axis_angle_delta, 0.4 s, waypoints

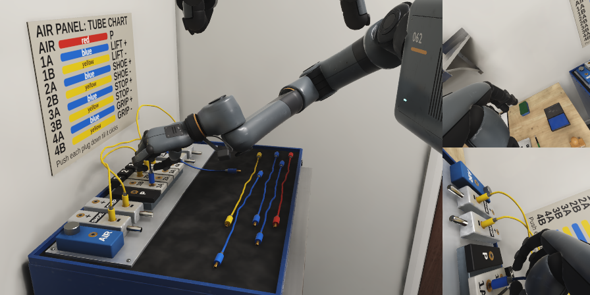R 639 -211 76, 48 -32 -82, 83 45 32, 5, tips 17 31 107, 25 62 109, 6 44 75, -13 40 67. L 421 331 441, 0 0 -100, -100 0 0, 96, tips 17 13 122, 29 -106 123, 6 -107 125, -18 -107 121. Base. Camera 460 652 453, 1 -94 -35, -100 -1 0

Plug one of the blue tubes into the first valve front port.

right position: 0.2 -0.2 -0.3; gripper: 0.0; thumb: 0.0 0.5 0.0; index: -0.1 -0.5 0.0; middle: 0.0 0.0 -0.1; ring: 0.0 0.0 0.0
left position: 0.0 0.0 0.0
base: 0.0 0.0 0.0
